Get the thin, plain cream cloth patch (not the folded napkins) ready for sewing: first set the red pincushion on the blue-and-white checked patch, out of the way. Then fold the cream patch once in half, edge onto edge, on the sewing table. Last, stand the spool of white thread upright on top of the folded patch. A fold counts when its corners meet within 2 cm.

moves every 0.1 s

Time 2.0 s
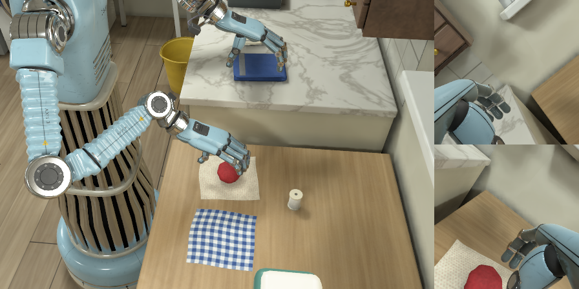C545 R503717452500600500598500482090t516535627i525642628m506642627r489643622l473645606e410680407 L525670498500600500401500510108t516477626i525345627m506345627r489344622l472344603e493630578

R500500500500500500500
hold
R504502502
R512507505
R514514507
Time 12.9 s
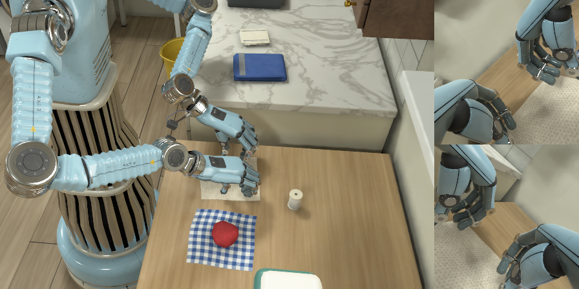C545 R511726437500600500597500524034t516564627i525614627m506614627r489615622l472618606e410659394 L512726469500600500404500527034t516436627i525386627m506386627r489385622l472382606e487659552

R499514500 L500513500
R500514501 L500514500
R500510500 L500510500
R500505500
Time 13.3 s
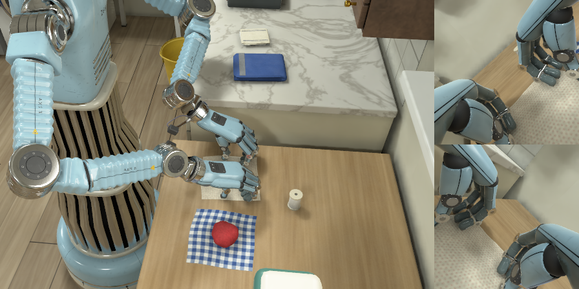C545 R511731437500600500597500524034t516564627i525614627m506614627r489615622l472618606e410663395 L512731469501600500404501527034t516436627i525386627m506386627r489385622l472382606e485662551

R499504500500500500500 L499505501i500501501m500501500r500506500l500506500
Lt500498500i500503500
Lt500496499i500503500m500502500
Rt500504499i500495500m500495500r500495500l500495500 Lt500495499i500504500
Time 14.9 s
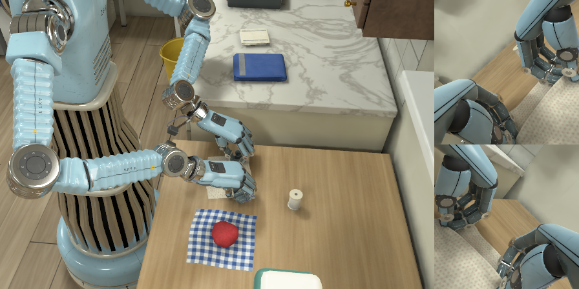C545 R511731438500600500597500524001t516578626i525596627m506595627r489596623l472598606e410663395 L512731469500600500404500527000t516414623i524405626m506404626r489406622l472402606e485663551

R500503500t501497500i500495500m500495500r500495500l500495500
Rt501505499i500495501m500495500r500496500 Lt501494498i500507499m500503500r500503500l500503500
Ri500496500
R499502500t500498500 L500500500t501493497m500504499l500503500
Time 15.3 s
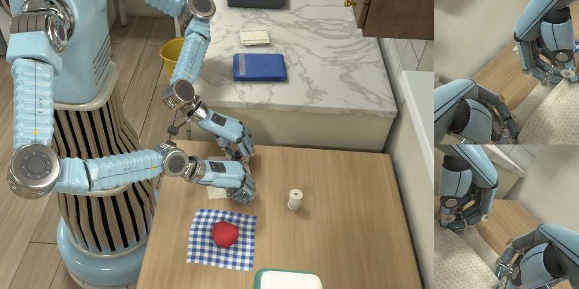C545 R511731438501600500597500524000t516578627i526591628m507592628r489590622l472593606e410663396 L512731469500600500404500527000t516413624i525406626m506406626r489408622l472405606e485663551

R499496500t500502498i498495499m500496499 L500494500t502492496i498507498m500504499r500502500l501502500e503493500
R499489500t501508496i497493498m500495498 L500486500i498508498
R500483500t501514495i497491497m499495498 L500483501
R500484500m499495498 L500485501t501493497
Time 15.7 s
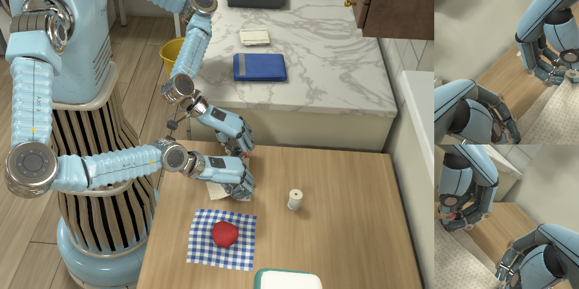C545 R511726437500600500597500524000t516577626i524590628m506590627r489590622l472593606e410660394 L512725469500600500404500527000t516412623i525406627m507406626r489410622l473407606e487659552

R500491500 L501491501
L500497500
hold
Lr500496500l500497500
hold
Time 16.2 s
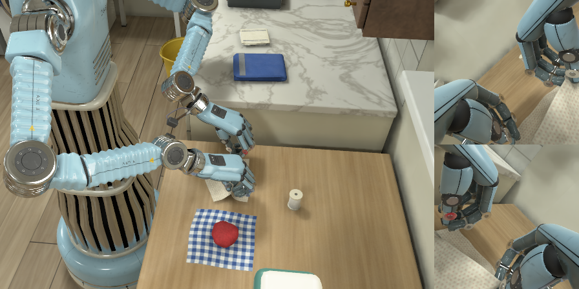C545 R511724438500600500597500524000t516578627i525590628m506590628r489590622l472593606e410659394 L512724469500600500404500527000t516412623i525406627m507406627r489409622l473406606e487658552

Lm500504499
L499500500t501497499i499504499m500501500r500496500l499496501
L498501499500501500500t500509503i501492501m500490501r500488501l499488501
L496501498500502500500t500521503i501482501m500482501r500485501l500482500
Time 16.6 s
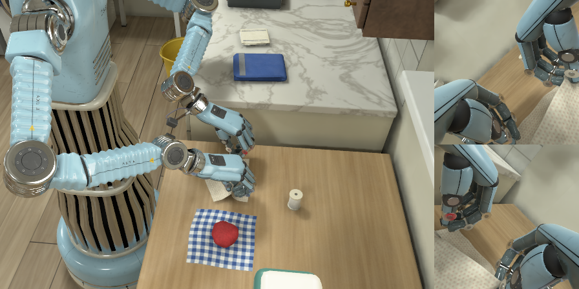C545 R511724437500600500597500524000t516578627i525590628m506590628r489590622l472593606e410659394 L512724469500600500404500527000t516413624i525406627m507406627r489404623l472402607e487659552

L496502497t500522503i501481501m500485501r500487500l500484500
L496502497500501500500t500516501i500486500m499488500r500489499l501489499
L497502498500502500500
L497501499t500504498i499498499m500496499
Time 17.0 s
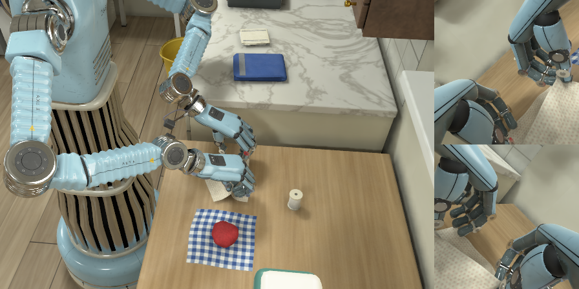C545 R511724437500600500597500524000t516578627i525590628m506590628r489590622l472593606e410659394 L510725467500600500405500530035t516436629i526385628m506385628r489385623l473382606e487659551

L497501499t501498498m500499499
L498503499t501498499
L500507500
L500509500t500501500
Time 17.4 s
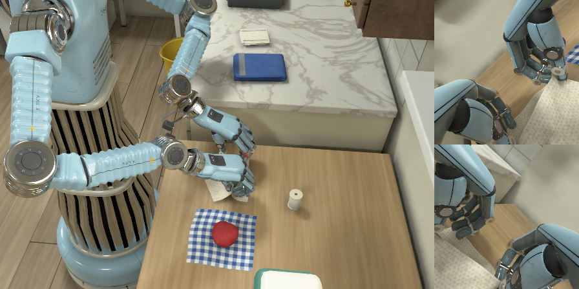C545 R511724437500600500597500524000t516578627i525590628m506590628r489590622l472593606e410659394 L509727467500600500405500531035t516436627i525385627m506384627r489384622l473381606e486660551

L500508500
L500506500
L499505500
L499505500
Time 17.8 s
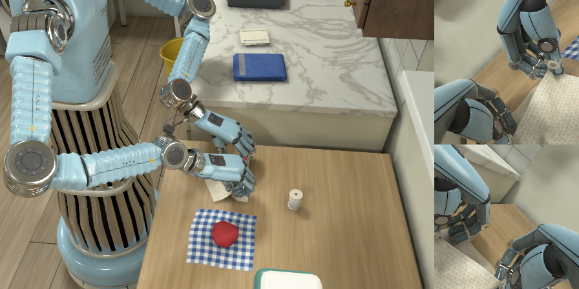C545 R511724437500600500597500524000t516578627i525590628m506590628r489590622l472593606e410659394 L509729467500600500405500531036t516437627i525385627m506384627r489384622l473381606e485662551

L500505501
L500503501
L500503501
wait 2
Lt500496499i500505501m500505500r500505500l500505500
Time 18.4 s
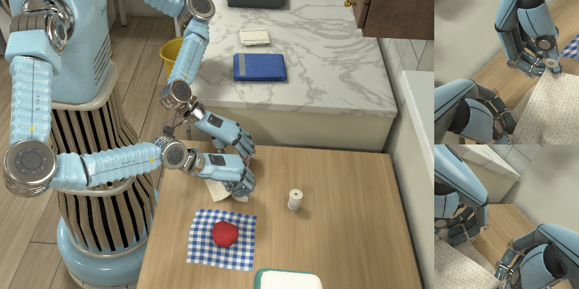C545 R511724438500600500597500524000t516578627i525590628m506590628r489590622l472593606e410659394 L509731466500600500405500531036t516437627i525385627m506384627r489384622l473381606e485663551

hold
Lt500495499m500505500r500505500l500505500
Lt500495502i500505500m500505500r500505500l500505500
Lt500495500i500505500m500505500r500505500l500505500
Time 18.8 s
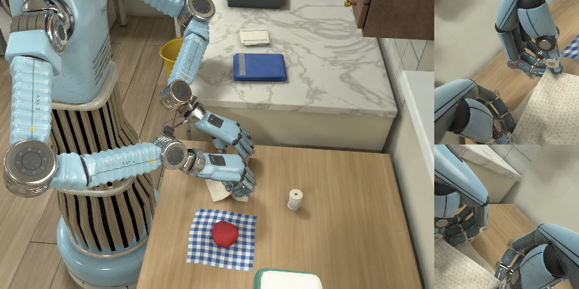C545 R511724438500600500597500524000t516578627i525590628m506590628r489590622l472593606e410659394 L510731466501600500405501531025t516431627i525389627m506391627r489391622l473388606e485663551

Lt500495499i500505500m500505500r500505500l500505500
Li500505500m500505500r500505500l500505500
Li500505500m501505500r500505500l500505500
Li500505501m501505500r500505500l500505500
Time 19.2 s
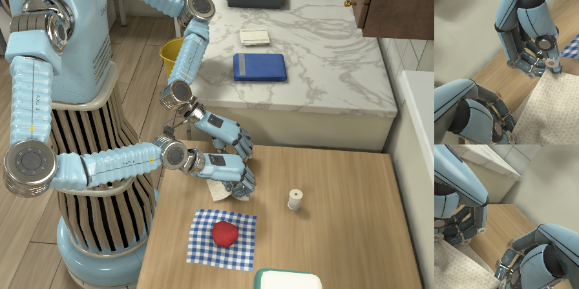C545 R511724438500600500597500524000t516578627i525590628m506590628r489590622l472593606e410659394 L509730466500600500405500531011t516425627i525397627m507398627r489398623l473395606e485663551

Li500505500m500505500r500505500l500505500
Lt500496499i500505500m500505500r500505500l500505500
L501503501500500500500t500495500i500505500m500505500r500505500l500505500
Lt500495500i500505500m500505500r500505500l500505500
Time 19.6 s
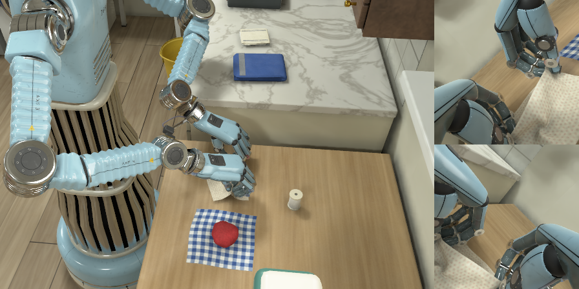C545 R511724438500600500597500524000t516578627i525590628m506590628r489590622l472593606e410659394 L509730466500600500405500531002t516423627i525403627m507405627r489405623l472402606e485663551

Lt500496499i500505500m500505500r500505500l500505500
Lt500501500i500505500m500505500r500504500l500505500
Lt500496499i500505500l500503500
Lt501494498i499502499m499501499
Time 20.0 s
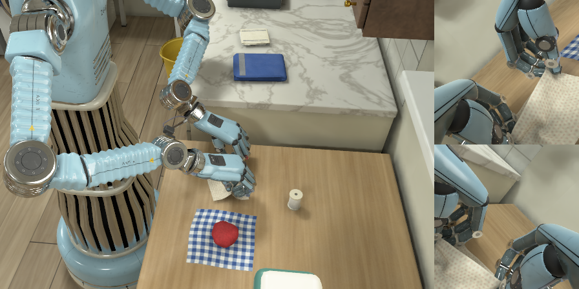C545 R511724437500600500597500524000t516578627i525590628m506590628r489590622l472593606e410659394 L509730466500600500405500531000t516423627i526408627m507408628r489409622l472407606e485663551

Lt501488496i498505498m499503498
Lt502483493i497508497m499506498
hold
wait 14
L501501502
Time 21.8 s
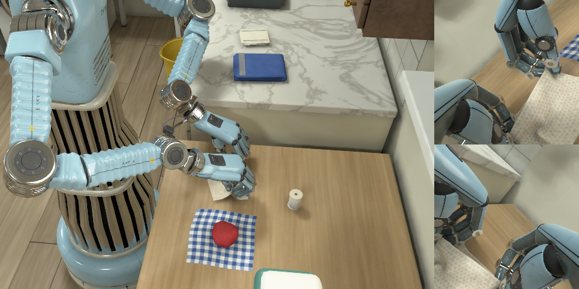C545 R511724438500600500597500524000t516578627i525590628m506590628r489590622l472593606e410659394 L509730466500600500405500531000t516420626i524407627m506407628r489409622l472407606e485663551

L502494502
L503487501e505489501
L503483500
L502486500
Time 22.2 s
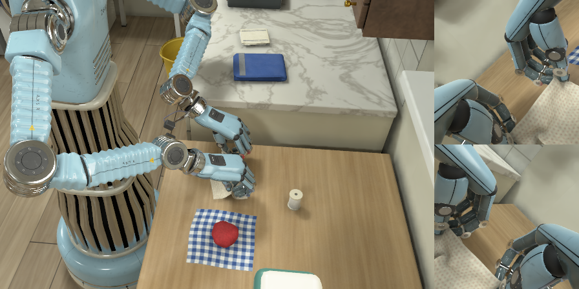C545 R511724437500600500597500524000t516578627i525590628m506590628r489590622l472593606e410658394 L510725467500600500405500531000t515420626i524407627m506407628r489409622l472407606e486659551

L502492500
hold
hold
hold
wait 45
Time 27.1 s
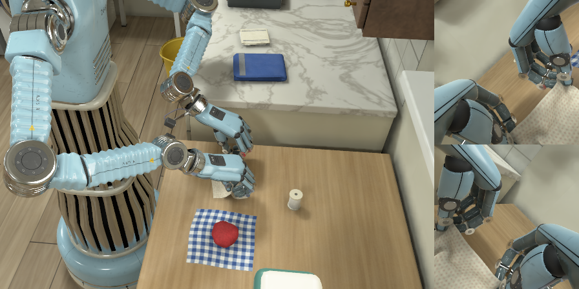C545 R511724437500600500597500524000t516578627i525590628m506590628r489590622l472593606e410658394 L511724466500600500405500531000t515420626i524407627m506407628r489409622l472407606e487658551

R499488500 L500489500
R497477500 L499478500
R491472501 L492471501
R482473501 L484472501e506487499
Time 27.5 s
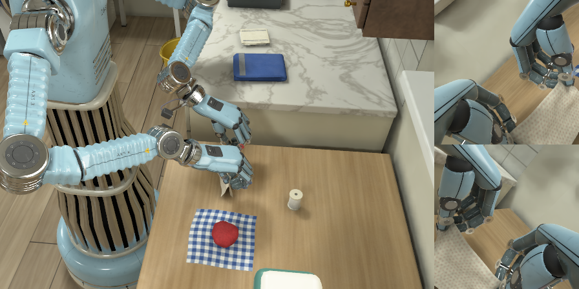C545 R508715437500600500597500524000t516578627i525590628m506590628r489590622l472593606e409653392 L508715467500600500405500531000t515420626i524407627m506407628r489409622l472407606e488655552

R474478500 L475479500e503492494
R469486500 L469486500e500498492
R471491501 L471491500
R477495502500499501500 L478494500
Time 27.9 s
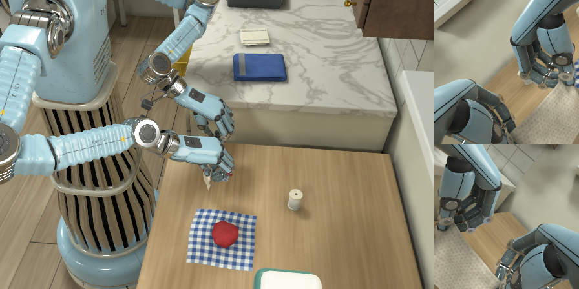C545 R496709438501600500597499524000t516578627i525590628m506590628r489590622l472593606e399643389 L497709467500600500405500531000t515420626i524407627m506407628r489409622l472407606e489653549

R488498501 L488498500
hold
hold
hold
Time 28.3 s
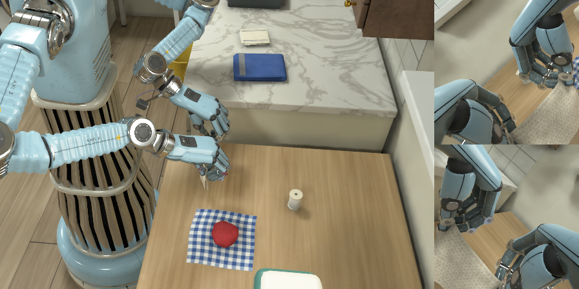C545 R494709438500600500597500524000t516578627i525590628m506590628r489590622l472593606e397640389 L495709467500600500405500531000t515420626i524407627m506407628r489409622l472407606e488654548

L500499501
hold
hold
hold
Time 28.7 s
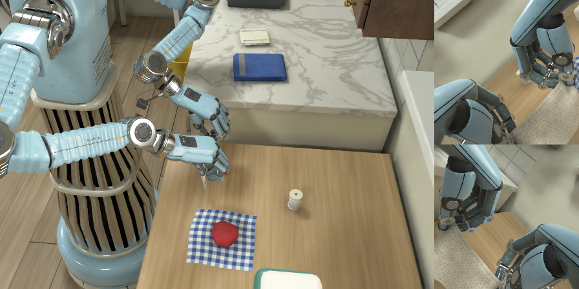C545 R494709438500600500597500524000t516578627i525590628m506590628r489590622l472593606e397640389 L495708467500600500405500531000t515420626i524407627m506407628r489409622l472407606e488654548

hold
hold
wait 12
R506509500 L506509500
R512519500 L513519500
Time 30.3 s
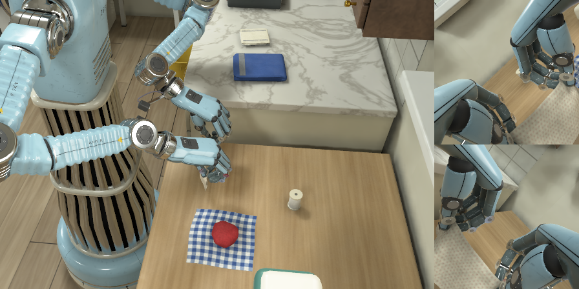C545 R496712438500600500597500524000t516578627i525590628m506590628r489590622l472593606e398642389 L496711467500600500405500531000t515420626i524407627m506407628r489409622l472407606e488655549

R518524500 L518525500
R520524500 L520525500e498505505
R521523500 L520524501e499504504
R521522500 L521522500
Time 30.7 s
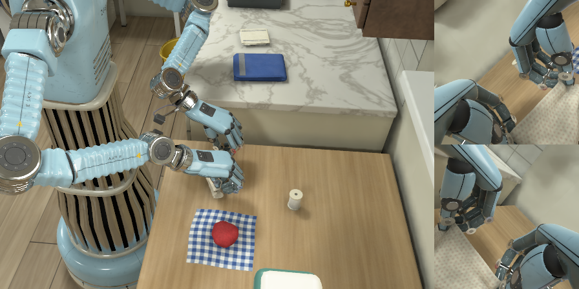C545 R505722437499600500597501525000t516578627i525590628m506590628r489590622l472593606e405653392 L505722467500600500405500531000t515420626i524407627m506407628r489409622l472407606e487657550

R521520500 L521520500
R521516500 L521515500
R519511500 L518511500
R516506500 L516507500
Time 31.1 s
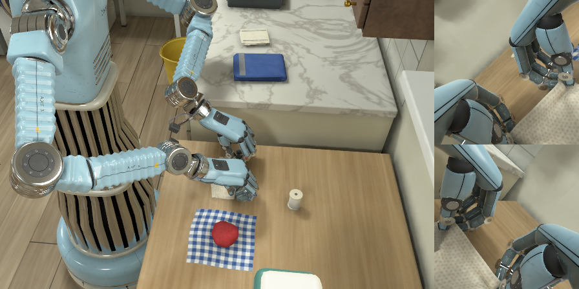C545 R513728437499600500597501525000t516578627i525590628m506590628r489590622l472593606e412660395 L513728466500600500405500531000t515420626i524407627m506407628r489409622l472407606e486660551

R509503500 L509503500
hold
hold
hold
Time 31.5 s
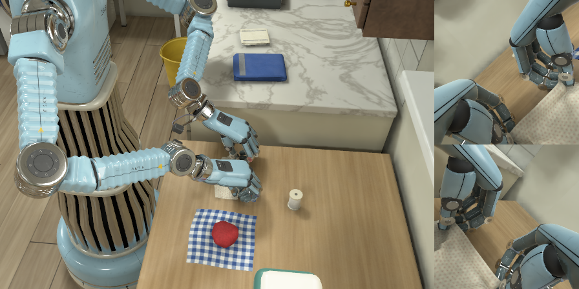C545 R515729437500600500597500525000t516578627i525590628m506590628r489590622l472593606e414661396 L515729466500600500405500531000t515420626i524407627m506407628r489409622l472407606e486660551

hold
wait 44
R501500500 L501500500
R502500500t501506497i499499498m500502499r500506501l499505501 L503500500t501491497i500503499m500501499r500495501l500495501
R503499500t501492502i501517501m501518501r499521502l498516503 L503500500t501506501i501488501m501487500r500487501l499487502
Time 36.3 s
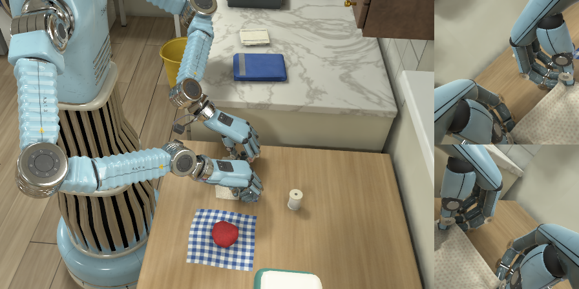C545 R516729437500600500597500524000t516578626i525591627m506592627r489594623l471597607e414662396 L516729466500600500405500531000t516420626i525406627m506406628r489406623l472404607e486660551

R503499501t501480502i502525501m500527501r500527501l500530501 L503500501t501517502i501477501m500482500r500475500l500476501
R503500501t500478503i501528501m500529500r500527499l501523499 L503500501t500522501i500476500m500478500l500482500
R502500500t500486501i499520499m500517499r500516498l501514498 L503499500t500515500m500484499r500487499l501487499
R503500500t500493500m500509499l501508498 L503499500r500493499l501492498
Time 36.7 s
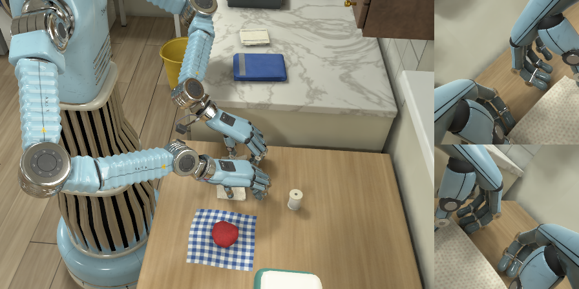C545 R517729437500600500597500525047t516558629i526621629m507622628r489624623l472623608e416662396 L517729466500600500405500531040t516439629i525382627m506383627r489384623l472383608e486660551

R503498500t500494500 L503498500m500497500e502495499
R503488500t500500498 L502488501t500499498l500497499e505489501
R505477499t500500498 L502474501t500499498
R512469498500501499500 L502459500
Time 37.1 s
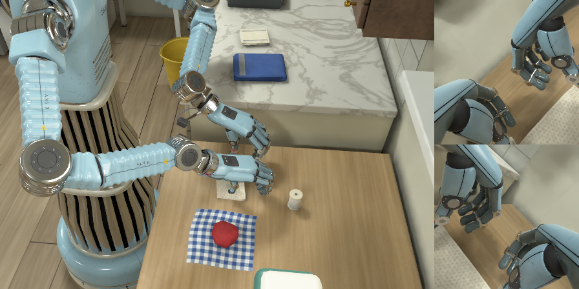C545 R518724437500600500597500524055t516554628i525625628m507626628r488626623l472628607e417659395 L519723466500600500405500531044t516441628i525381627m506380627r489380622l472377606e488656552

R519467496500503498500 L501451501t500501500e511472505
R522477494500507495500 L497447504e511469507
R524490492501512491500 L490448507e509471509
R527499489501514489500 L478455514e506477511
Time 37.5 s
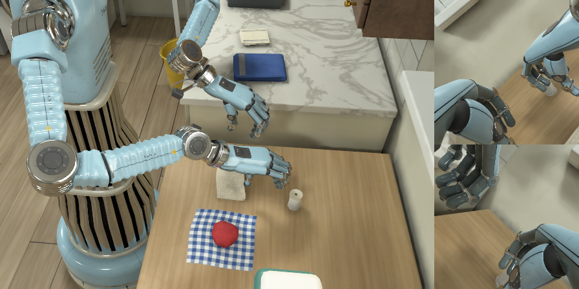C545 R530715434509600500599491511056t516553628i525625628m507626627r488626623l472628607e420661396 L516699469500600499405501531045t516442628i525381627m506380627r489380622l472377606e492644555

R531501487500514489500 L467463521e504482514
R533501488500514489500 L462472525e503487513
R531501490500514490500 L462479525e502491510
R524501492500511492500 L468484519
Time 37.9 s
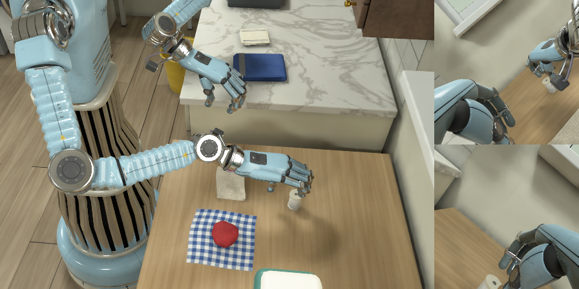C545 R544715429523597498597477492056t516553628i525625628m507626627r488626623l472628607e424676407 L500687479501600499405501531045t516442628i525381627m506380627r489380622l472377606e494638561

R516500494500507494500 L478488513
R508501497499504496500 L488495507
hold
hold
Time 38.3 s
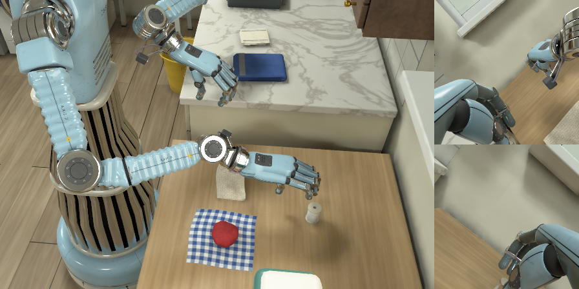C545 R547715428527596496595472487056t516553628i525625628m507626627r488626623l472628607e426680412 L496685481500600500405500531045t516442628i525381627m506380627r489380622l472377606e494637561

R499500500500500500500
hold
hold
R507500493500501500500
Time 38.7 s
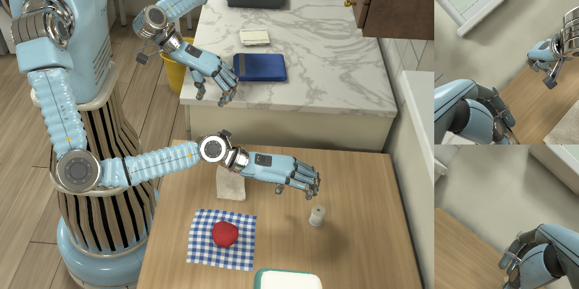C545 R548715427527596496595472487056t516553628i525625628m507626627r488626623l472628607e426680412 L496685481500600500405500531045t516442628i525381627m506380627r489380622l472377606e494637561

R514500486500502500500
R519499481500503500500
R521499478500503500500
R519499481500503500500
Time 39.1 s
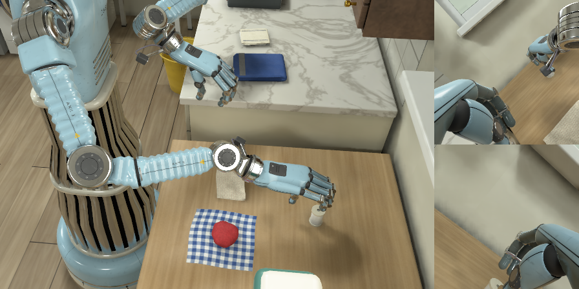C545 R555715420527596496595473484056t516553628i525625628m507626627r488626623l472628607e433678412 L496685481500600500405500531045t516442628i525381627m506380627r489380622l472377606e494637561

R514499486
R507499493
R501499498499501499500
hold
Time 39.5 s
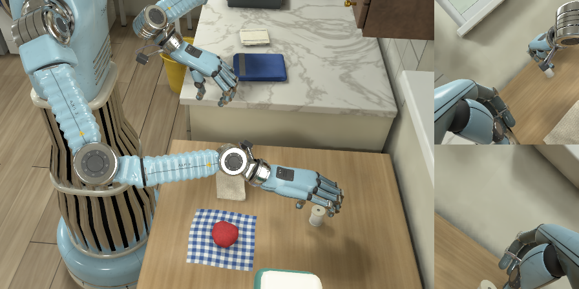C545 R559715416527596495594472482056t516553628i525625628m507626627r488626623l472628607e436676413 L496685481500600500405500531045t516442628i525381627m506380627r489380622l472377606e494637561

hold
R506506501
R510513502
R509517503
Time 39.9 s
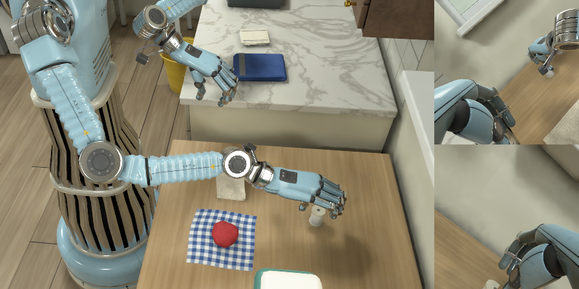C545 R562718416527596495594472482056t516553628i525625628m507626627r488626623l472628607e438677415 L496685481500600500405500531045t516442628i525381627m506380627r489380622l472377606e494637561

R505520502
R502518500500500500500 L499499500
R501515500
R500508501
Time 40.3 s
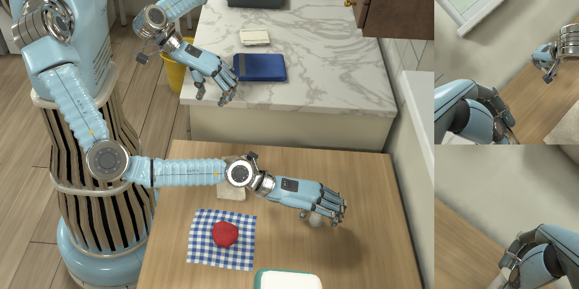C545 R563726416527596495594473482056t516553628i525625628m507626627r488626623l472628607e440680419 L496685481500600500405500531045t516442628i525381627m506380627r489380622l472377606e494637561

hold
hold
hold
Rt500505500i500495500m500494500r500494500l500495500
Rt500511499i500488500m500488500r500488500l500489500
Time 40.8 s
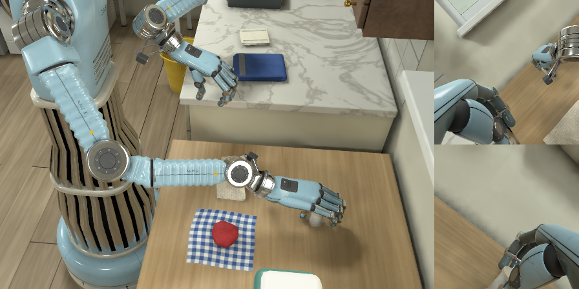C545 R563726417527596495594472482054t516554628i525624628m507624628r488624623l472627606e440680420 L496685481500600500405500531045t516442628i525381627m506380627r489380622l472377606e494637561

Rt500511499i500488500m500488500r500488500l500489500
Rt500510499i500488500m500488500r500488500l500489500
Rt500509501i500494500m500494500r500495500l500490500
Rt500504502i500500499m500500499r500496500l500494500
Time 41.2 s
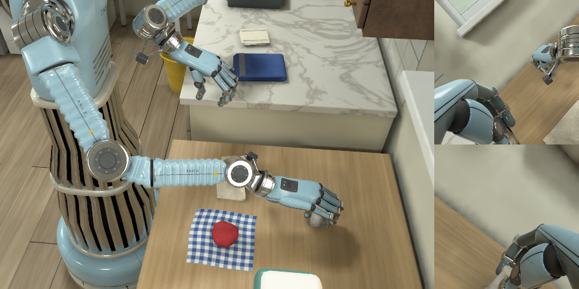C545 R562726417527596495594472482029t516566628i525611628m507612628r488609623l472610606e440680420 L496685481500600500405500531045t516442628i525381627m506380627r489380622l472377606e494637561

Rt500500499i500500499m500500499r500498500
R500500500t500501498i499497499m500498499
Rt500503498
hold
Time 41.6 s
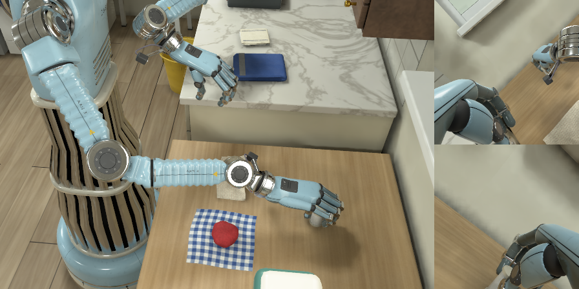C545 R563726417527596495594472482030t516565627i525611627m507612627r489608623l472609606e440680420 L496685481500600500405500531045t516442628i525381627m506380627r489380622l472377606e494637561

Rt501507499i500494500m500495500r500496500l500497500
hold
hold
Rm500495499
